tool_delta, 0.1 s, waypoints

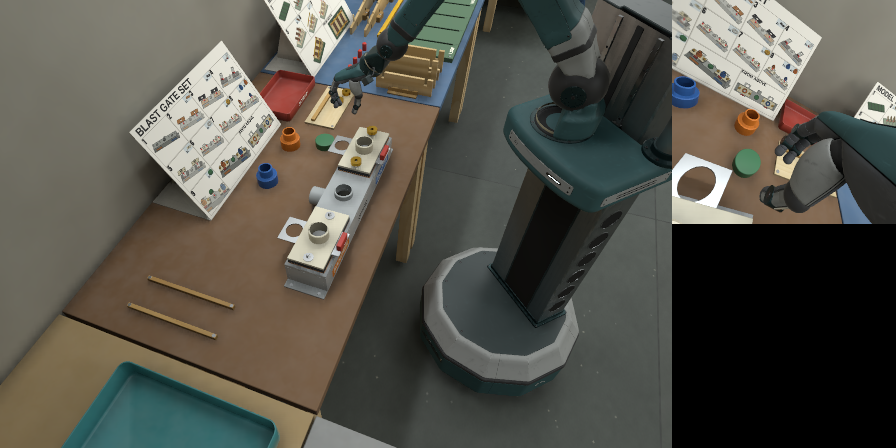R -9 829 1093, -8 99 -10, -80 0 61, 41, tips 15 19 125, 24 75 125, 7 75 125. Base. Camera 1801, -3 78 63, 100 4 0

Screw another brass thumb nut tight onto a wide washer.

R390605487500489507499t500499500i500500500m499500500 B500500500
